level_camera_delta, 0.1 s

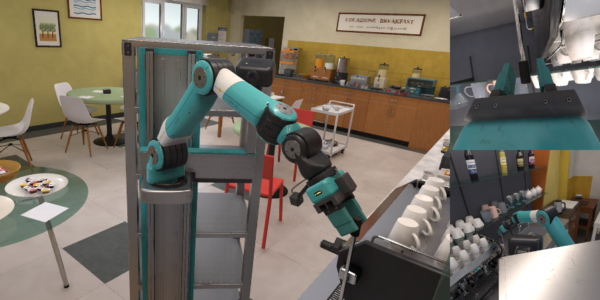R 281 353 627, 55 71 -44, 63 0 78, 41. Camera 761, 2 32 95, 100 -6 0

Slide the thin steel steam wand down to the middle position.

R509508491500500500495
